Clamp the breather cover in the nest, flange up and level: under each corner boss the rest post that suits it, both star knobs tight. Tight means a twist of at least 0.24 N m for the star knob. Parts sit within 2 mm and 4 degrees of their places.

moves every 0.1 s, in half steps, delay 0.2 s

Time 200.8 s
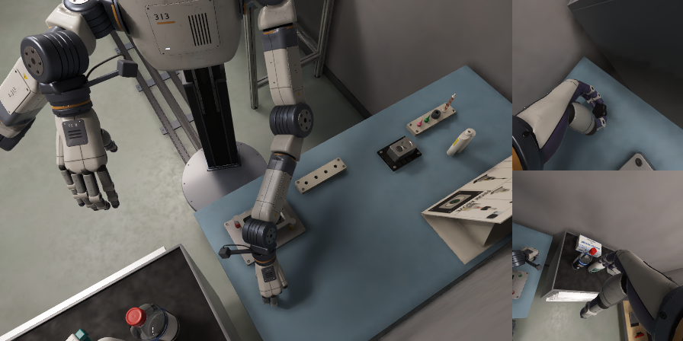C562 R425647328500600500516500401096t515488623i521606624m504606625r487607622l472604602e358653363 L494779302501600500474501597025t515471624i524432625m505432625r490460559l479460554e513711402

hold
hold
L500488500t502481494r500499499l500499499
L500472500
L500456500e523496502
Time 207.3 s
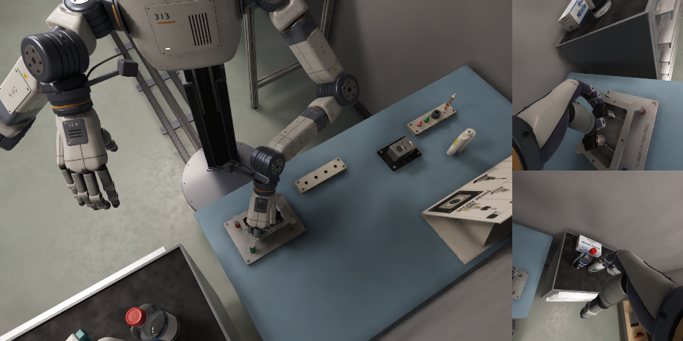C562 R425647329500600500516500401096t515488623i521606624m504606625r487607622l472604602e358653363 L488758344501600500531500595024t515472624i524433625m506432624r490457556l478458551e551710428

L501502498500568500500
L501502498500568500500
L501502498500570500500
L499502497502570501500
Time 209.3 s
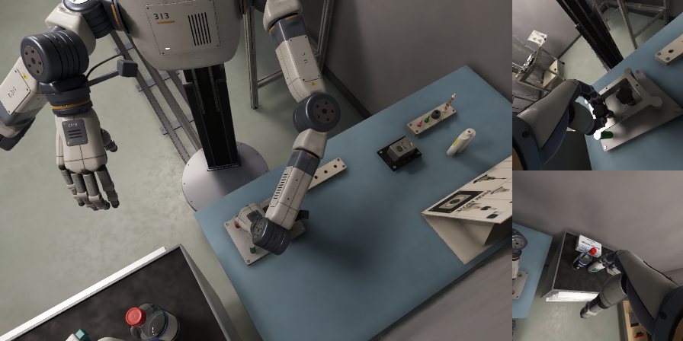C562 R425647329500600500516500401096t515488623i521606624m504606625r487607622l472604602e358653363 L489758343500600500544500410024t516472624i524433625m506433624r490457556l478458551e526689390

hold
Lt500490497i499505499m500504499
Lt501500500i500500501m500501500
Lt500502500i500498500m500498500
Lt500504500i500496500m500496500
Lt499510500i500491499m500491500r500501502l500501501
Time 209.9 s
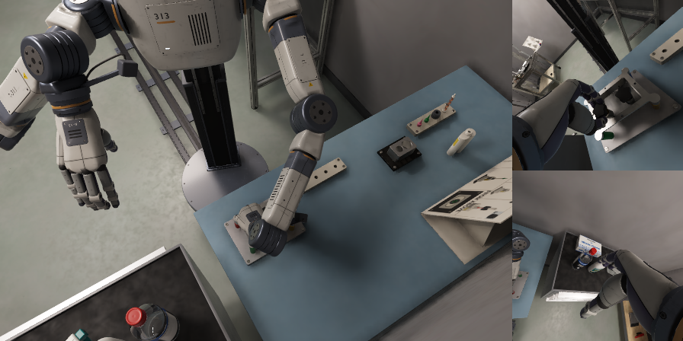C562 R425647329500600500516500401096t515488623i521606624m504606625r487607622l472604602e358653363 L489758343500600500543500410027t516474624i524431626m506432625r490457556l478458551e525689390

Lt499510500i500491500m500491500r501503503l501502505
Lt499507500i500496500m500495500r500502506l500501503
Lt500502500r500501504l501502505
Ll500501504
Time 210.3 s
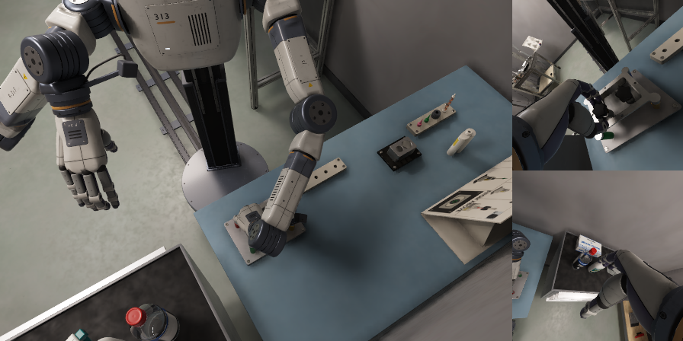C562 R425647328500600500516500401096t515488623i521606624m504606625r487607622l472604602e358653363 L489758343500600500543500410046t515483624i524422625m506423625r490460559l478460554e525689390

Lr500500502
L500500500500490500500r500500502
L500500500500472500500r500500502l501500502
L502500501500448500500r500500502
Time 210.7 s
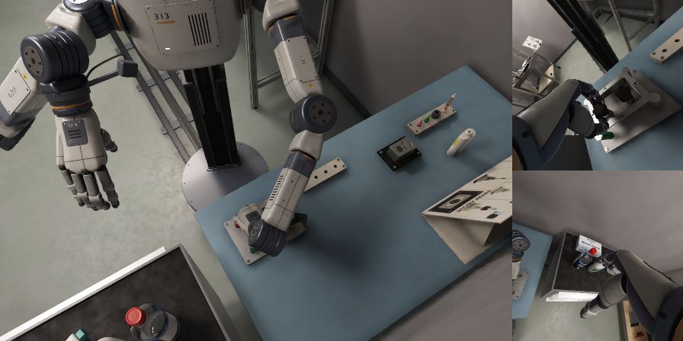C562 R425647328500600500516500401096t515488623i521606624m504606625r487607622l472604602e358653363 L489758343500600500545500411045t515483624i524424625m506423625r490460563l478461558e526690390

L504500502500426500500r500500502
L503500503499412502500r500500502e578524555
L501500503499406502500
L501500503499406502500
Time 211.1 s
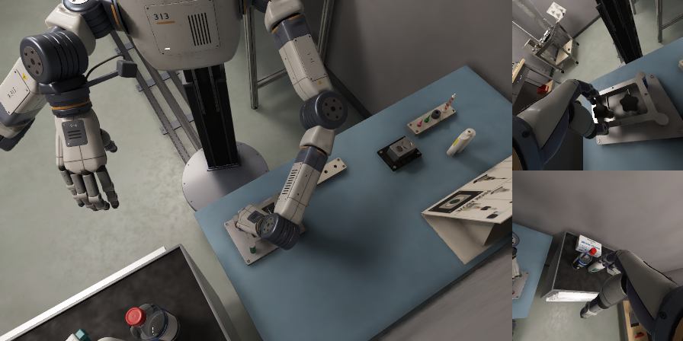C562 R425647328500600500516500401096t515488623i521606624m504606625r487607622l472604602e358653363 L489758343501600500582499443045t515483624i524424625m506423625r490460565l479461560e537694398

L500500500499406502500
L500500500498406499500
L499500502498406499500e554506564
L499500502497406501500
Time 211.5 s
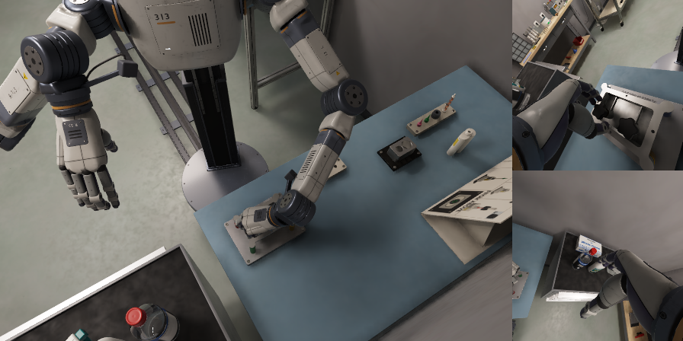C562 R425647328500600500516500401096t515488623i521606624m504606625r487607622l472604602e358653363 L489758343501600500600499507045t515483624i524424625m506423625r490460566l479461560e550698412

L499500502499408502500e521528560
L498500504499410502500
L497500501498410499500
L498500499496410498500
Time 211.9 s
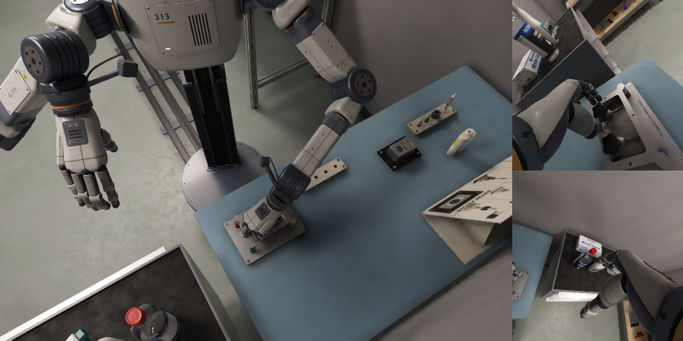C562 R426647328500600500516500401096t515488623i521606624m504606625r487607622l472604602e358653363 L489758344500600501574499568045t515483624i524424625m506423625r490460566l479461560e556703424

L496500498498408499500
L498500499498406499500
L498500499498404499500
L498500499499404497500
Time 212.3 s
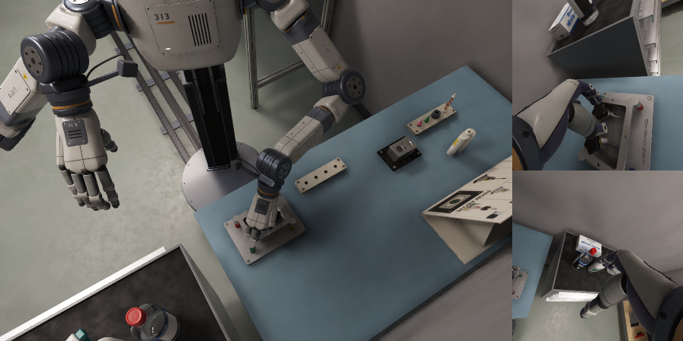C562 R425647328500600500516500401096t515488623i521606624m504606625r487607622l472604602e358653363 L488758344500600500517500599045t515483624i524424625m506423625r490460566l479461560e548713430

L498500499499404497500
L498500499501404498500
L497502501501406498500e401526470
L497502501502414496500t500498500e414510461
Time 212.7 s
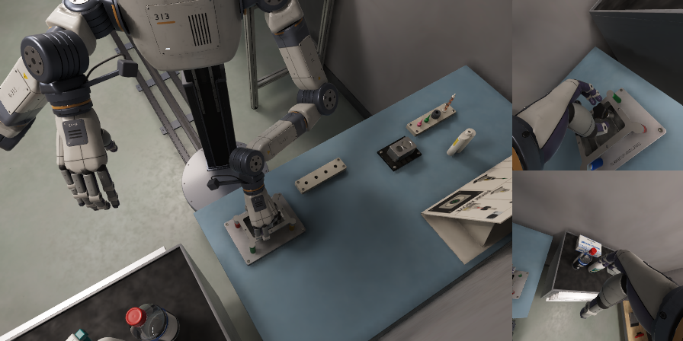C562 R425647328500600500516500401096t515488623i521606624m504606625r487607622l472604602e358653363 L488758343499600499450500586045t515483624i524424625m506423625r490460566l479461560e529724429

L498500499502430496500t500492499i499503500m500503500r500500499l500500499
L498498499501452498500t500498500i500501500m500500501r500499500l500501500
L497500501501476498500t500491499i499505500m500504500r500500498l500500498
L499500502501492498500t500503500i500499500m501500500r500500501l500500501
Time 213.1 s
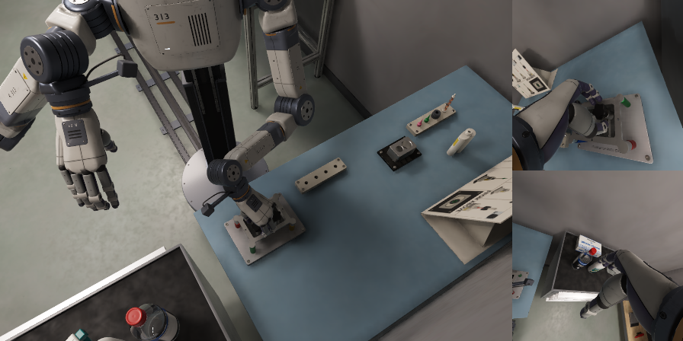C562 R425647328500600500516500401096t515488623i521606624m504606625r487607622l472604602e358653363 L488758343500600499414500551039t515478624i523425625m506424625r490460565l479461559e515725423

Li500499500
Lt500502500i500499500m501500500l500500501
Lt500492500i500504500m500504500r500500499l500500499
Lt500500501i501500500m499500500r500500499l500500499
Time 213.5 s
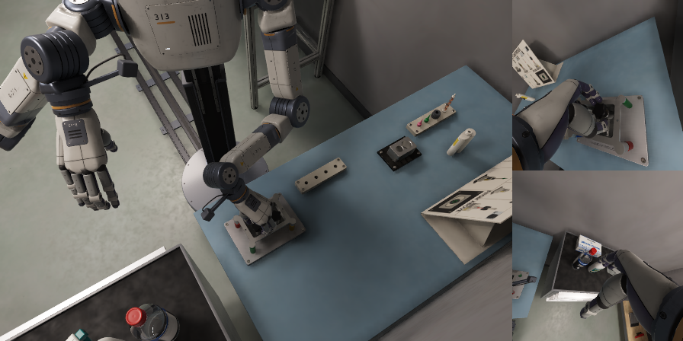C562 R425647329500600500516500401096t515488623i521606624m504606625r487607622l472604602e358653363 L488758343501600500412501548040t515480624i523425625m507425625r490460566l479461560e513725422

Lt500492499i500504500m499504499r500500498l500500499
Lt499500500i500501500m500501500r500500501l501500500
Lt500491498i499505499m500505499r500500499l501500499
Lt500498501i500504500m500503501r500500501l500500501
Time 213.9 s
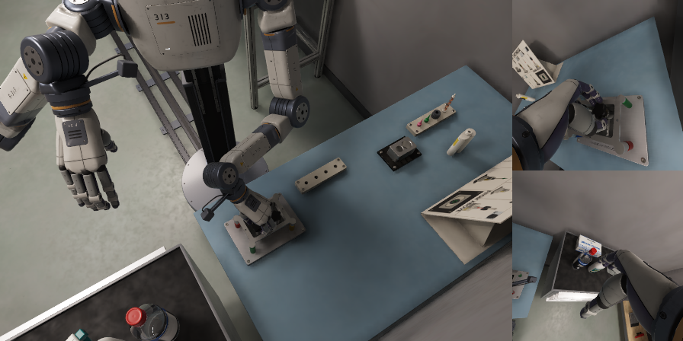C562 R425647328500600500516500401096t515488623i521606624m504606625r487607622l472604602e358653363 L488758343501600500412501548030t515473624i524429625m506428624r490460565l479461559e513725422

Lt500502501m500504501
Lt501500500i500499500m500499500
Lt501490497i499503499m500503498r500500498l500500498
L500502500t502481494i499508498m500507497r500500497l501500497
Lt502480494i499510498m500509497
Lt502481494i499511498m500510497r500500497l501499497
Lr500500497
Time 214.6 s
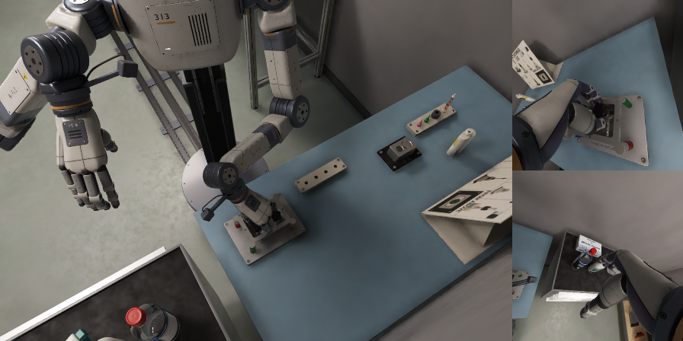C562 R425647328500600500516500401096t515488623i521606624m504606625r487607622l472604602e358653363 L488758343501600500412501548026t515471623i523431625m506431624r490460563l479461557e513725422

Lt502481494l501499498
L500500500500506500500r500500497l500500498
L500500500500520500500l500500498
L500500500500540500500
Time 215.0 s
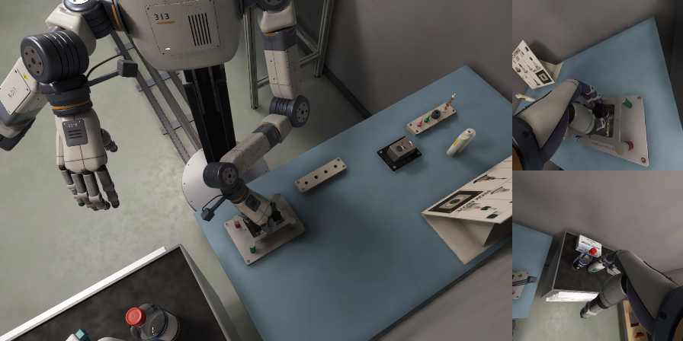C562 R425647328500600500516500401096t515488623i521606624m504606625r487607622l472604602e358653363 L488758343501600500412501548025t515471624i524432625m506432624r490460561l479460555e514725423

L503502499502560501500r500499498l500499498e566492519
L503502499502574501500
L502500501500578500500
L500502500500580500500t501480494r500499499l500499499e585472521
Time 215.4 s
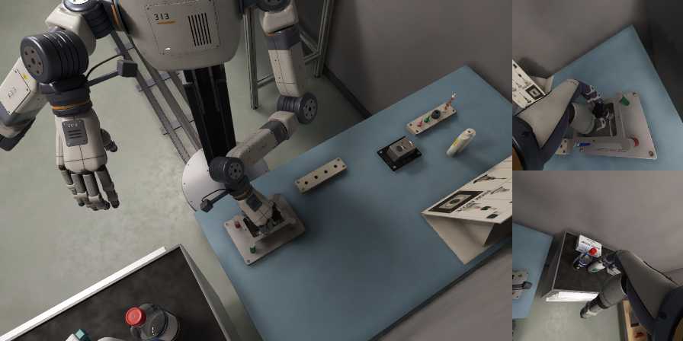C562 R425647329500600500516500401096t515488623i521606624m504606625r487607622l472604602e358653363 L488758343501600500433500574025t516472624i523432625m506432624r490460558l479459552e526724426

L501502498500580500500
L501500498501580503500
L501502498501580503500r499499499
L501502498499580502500
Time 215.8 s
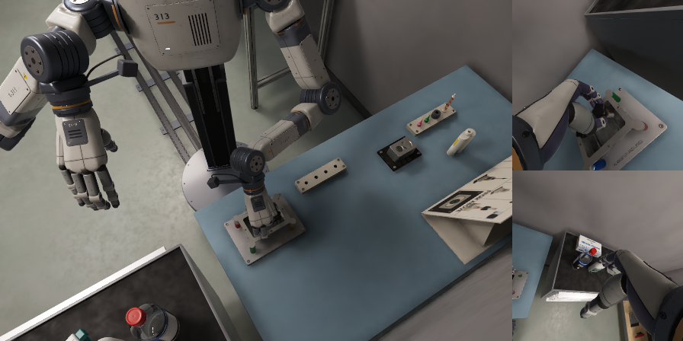C562 R425647329500600500516500401096t515488623i521606624m504606625r487607622l472604602e358653363 L488758344502600500485500599025t516472624i523432625m506432624r490458557l478458551e542717429

L500502500500580500500
L501502498502578501500
L501502498502580501500
L499502497501580503500
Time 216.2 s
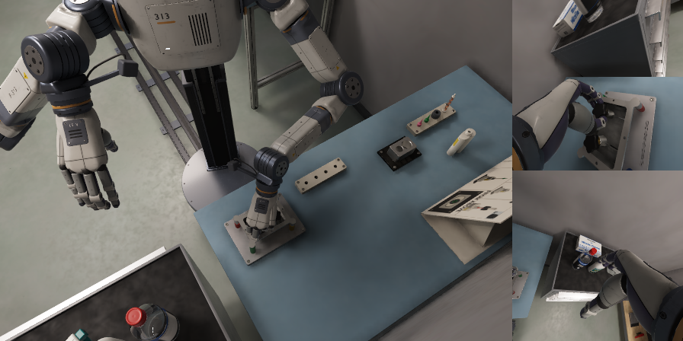C562 R426647329500600500516500401096t515488623i521606624m504606625r487607622l472604602e358653363 L488758344501600499542500591025t515471624i523432625m506432624r490458556l478458551e554707427

L499502497501580503500
L498502499500580500500
L498502499500580500500
L498502499502580501500
